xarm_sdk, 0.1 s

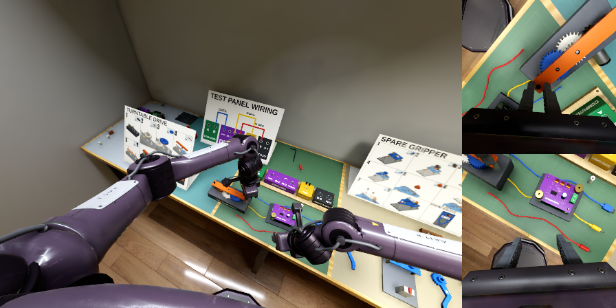R 372 -120 123, 35 13 -93, 32 -95 -1, 60. L 522 32 84, 0 0 -100, 91 42 0, 15. Base. Camera 134 15 780, 65 14 -75, 20 -98 0
right.set_servo_cartesian([371.7, -120.2, 122.9, -179.6, -21.7, 18.7])
right.set_gripper_position(463)
left.set_servo_cartesian([522.0, 31.9, 84.5, -179.9, -0.1, 115.1])
left.set_gripper_position(115)
base.move(0.0, 0.0, 0.0)

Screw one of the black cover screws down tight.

right.set_servo_cartesian([371.7, -120.1, 122.9, -179.5, -21.8, 18.7])
left.set_servo_cartesian([521.2, 31.6, 83.8, -179.9, -0.2, 139.6])
